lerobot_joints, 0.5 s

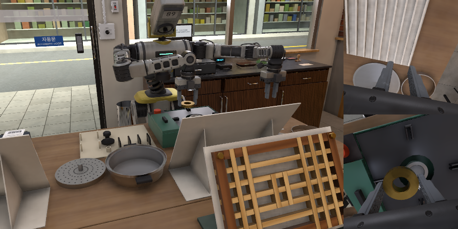R joints 85 12 -80 96 -94 100 -96, 395 14 138, -1 0 -100, 1 100 0, 66. L joints 85 64 -75 82 86 -99 17, 474 415 154, 1 0 -100, 1 100 0, 30. Torso joints 377. Base. Camera 1559 -443 564, -89 29 -36, 31 95 -1
{"right_j1.pos": 84.7, "right_j2.pos": 12.0, "right_j3.pos": -79.9, "right_j4.pos": 96.3, "right_j5.pos": -94.0, "right_j6.pos": 99.8, "right_j7.pos": -95.9, "right_grip.pos": 60, "left_j1.pos": 84.6, "left_j2.pos": 64.4, "left_j3.pos": -75.1, "left_j4.pos": 82.4, "left_j5.pos": 86.4, "left_j6.pos": -99.2, "left_j7.pos": 16.7, "left_grip.pos": 27, "t1.pos": 377.4, "forward.pos": 0.0, "left.pos": 0.0, "turn_left.pos": 0.0}

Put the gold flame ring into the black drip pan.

{"right_j1.pos": 83.2, "right_j2.pos": 4.5, "right_j3.pos": -82.6, "right_j4.pos": 86.5, "right_j5.pos": -97.1, "right_j6.pos": 96.4, "right_j7.pos": -98.2, "right_grip.pos": 55, "left_j1.pos": 84.6, "left_j2.pos": 64.4, "left_j3.pos": -75.1, "left_j4.pos": 82.4, "left_j5.pos": 86.4, "left_j6.pos": -99.2, "left_j7.pos": 16.6, "left_grip.pos": 27, "t1.pos": 377.4, "forward.pos": 0.0, "left.pos": 0.0, "turn_left.pos": 0.0}
